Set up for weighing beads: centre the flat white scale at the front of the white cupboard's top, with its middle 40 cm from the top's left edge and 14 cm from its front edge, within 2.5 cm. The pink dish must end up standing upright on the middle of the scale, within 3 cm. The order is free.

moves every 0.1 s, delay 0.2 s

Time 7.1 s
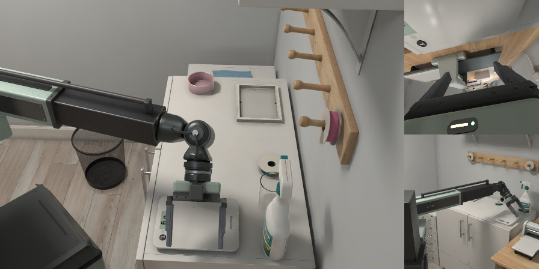C542 R492730399496566425600500495110e471685457

R500520500e500523502
R500515500e500517502
R500509500e500510501
hold
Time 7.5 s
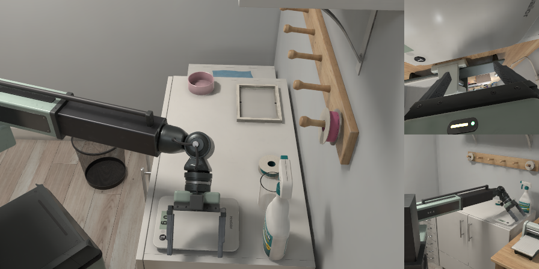C542 R492738399496565424600500495110e471695457

hold
hold
R499504500502500500500
R498508500505500500500
R498511502507501500500
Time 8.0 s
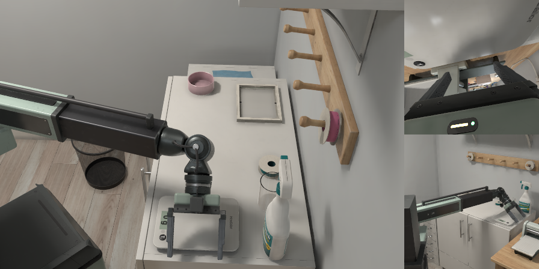C542 R492740399496564424600500495110e471697457

R498511506507501499500
R499508513
R500503521502500500500
R502501528
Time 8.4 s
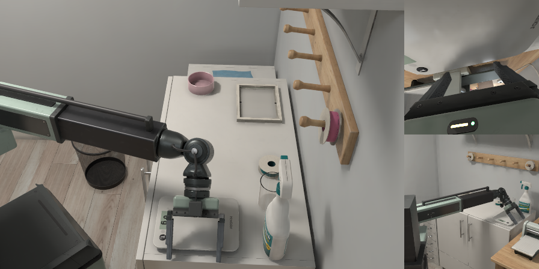C542 R491744400496571429600500494110e470697455

R503501532501500500500
R503501534
R503501534
R504501534
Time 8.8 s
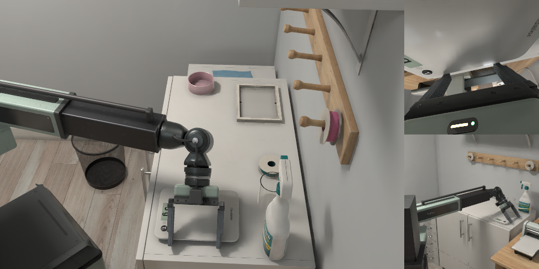C542 R491745411496571430600500494110e470697463

R503501534
R503501534
R503501534
R504501534
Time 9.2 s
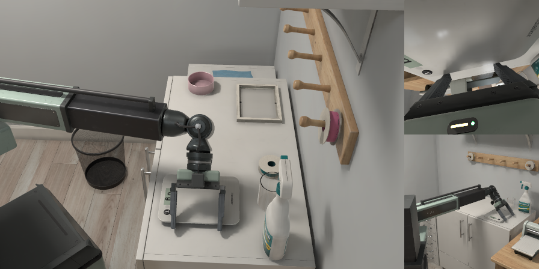C542 R492745425496571429600500494110e471697475

R504501534
R503501534
R503501534
R503501534
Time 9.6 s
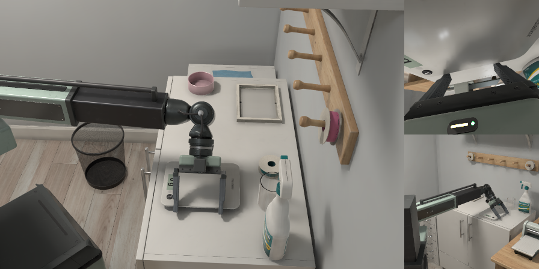C542 R494745438496571429600500494110e472697486

R503501534
R503501534
R503501534
R504501534
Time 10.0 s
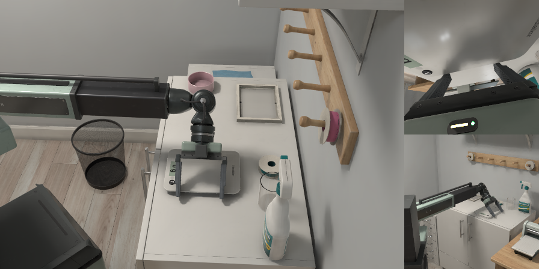C542 R494745451496571429600500494110e472697498

R503501534
R503501534
R503501533
R503501527
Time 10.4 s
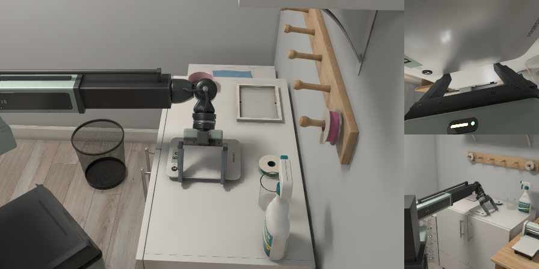C542 R496745465496571429600500494110e474697510

R502501520
R501501512
hold
hold
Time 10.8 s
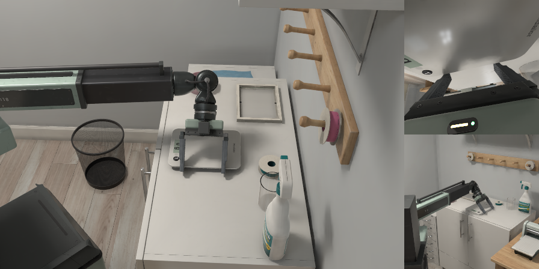C542 R496745474496571429600500494110e474697519

R500497499498500500500
R500492498495499500500
R499485500492496500500
R499483505491491500500
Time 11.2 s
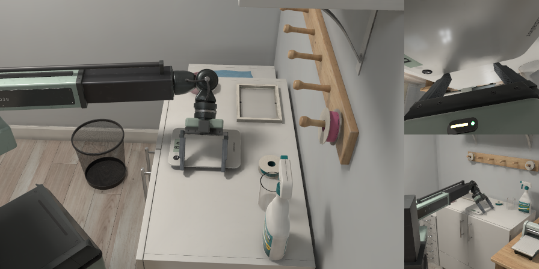C542 R496744474496570429600500494110e475697520

R498487514493486500500
R497494520497483500500
R497498525499481500500
R498499527500481500500
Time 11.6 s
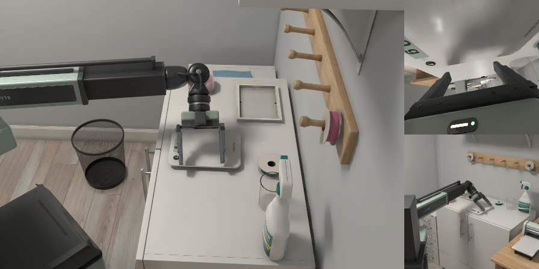C542 R496738478507562422600500509110e468697526

R499500528500481500500
R499500527500482500500
R499500527500481500500
R499500528500481500500
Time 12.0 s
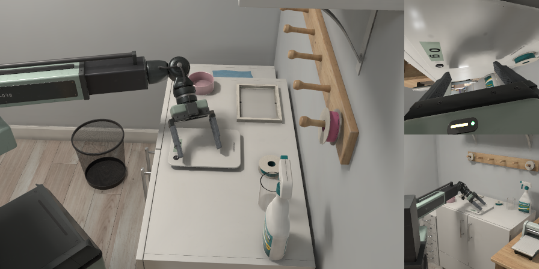C542 R495738489528561426594500535110e454697533

R499500528500481500500
R499500529501481500500
R498500528501482500500
R499500528501482500500
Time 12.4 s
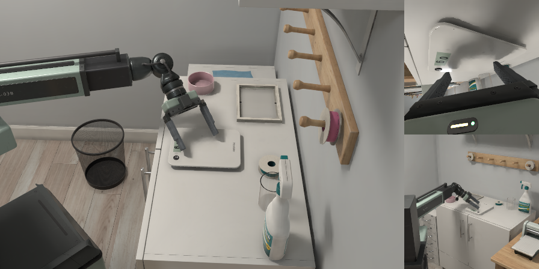C542 R495738501547561436580501559110e441697537

R499500529500481500500
R498500529500481500500
R497500529501481500500
R498500530501481500500
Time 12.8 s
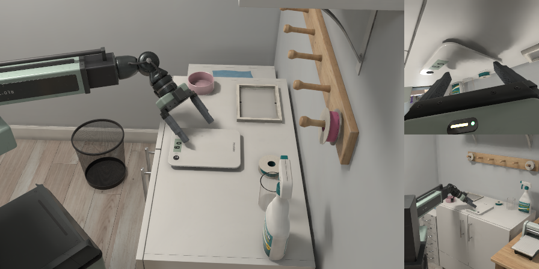C542 R494738513562561451562501579110e430697539

R498500530500481500500
R497501530500481501500
R497501530500481500500
R497500530501481500500
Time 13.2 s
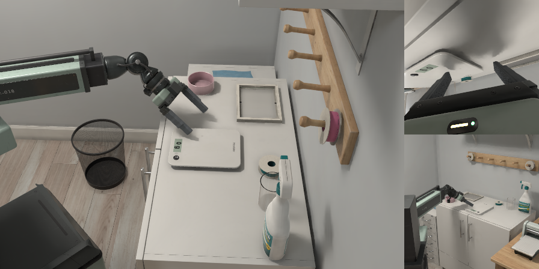C542 R493738525573561469539501592110e421697539

R497500530501481500500
R496500530501481500500
R496500530500481500500
R496500530500481501500
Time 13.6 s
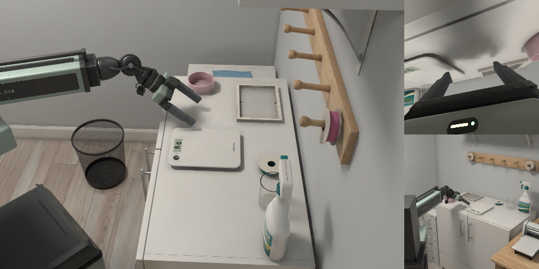C542 R491738538578561490512500599110e416697538

R497501531500481501500
R496501530501480500500
R493503530501480501500
R490504529500481502500
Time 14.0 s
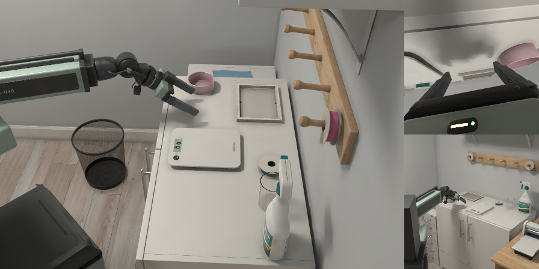C542 R490738551578562511486501599110e414697537

R488506528499481504500
R485508527499482505500
R483510524498483506500
R482510521497484506500
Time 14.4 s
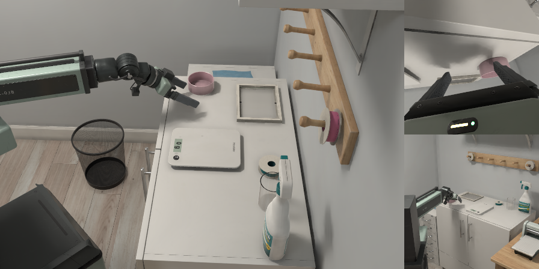C542 R486740562571564531460501591110e414697535

R486509514497487505500
R490506509498491504500
R495504504
hold
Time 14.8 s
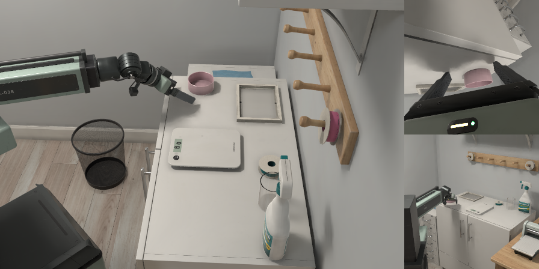C542 R479744570559570541442501581110e416697536

hold
R500500500
R501500501
R504500503
R509500506
R516500511
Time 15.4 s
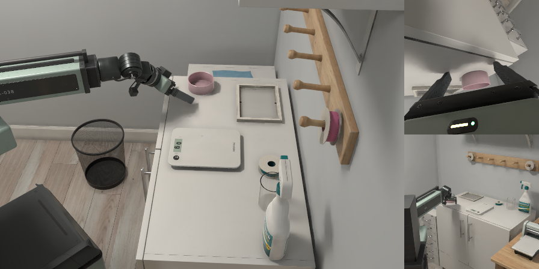C542 R478744571557571542440500580110e416697536

R522500516
R525500519
R526499519
R524499516
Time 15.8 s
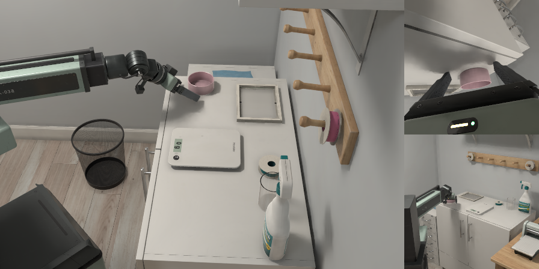C542 R485745575557571542440500580110e423697540

R520499514
R515499512
R511499509
R506499505
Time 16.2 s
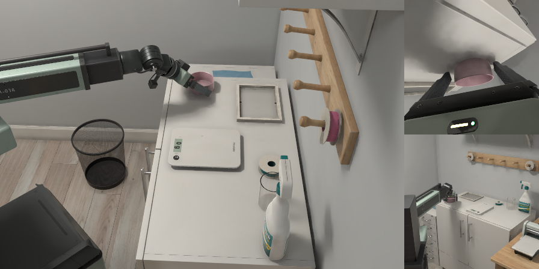C542 R494745581557571542440500580110e433697546

hold
hold
R500500500500500500493
hold
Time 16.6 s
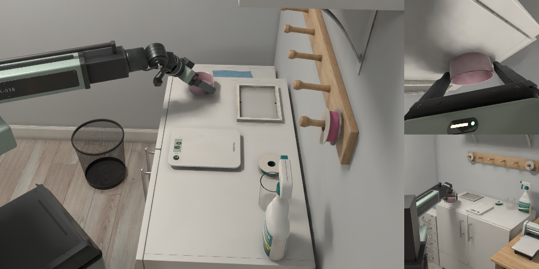C542 R497744585557571542440500580110e436697549

hold
hold
R500500500500500500493
hold
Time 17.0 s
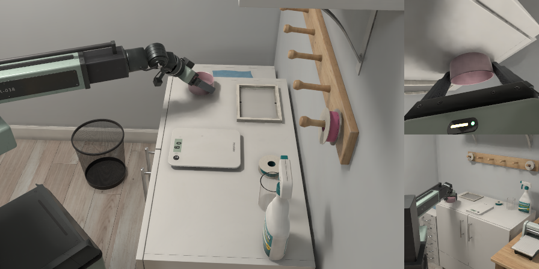C542 R497744585557571542440500580103e436697549

R500499500500500500493
hold
hold
hold
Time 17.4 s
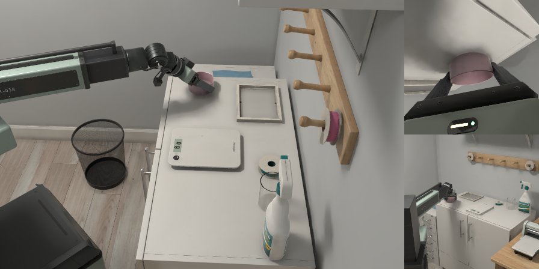C542 R497744585557571542440500580094e436697549

R500500500500500500493
R500500500500500500504
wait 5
R500498499
R500492499e500493499
R500487500e500488499
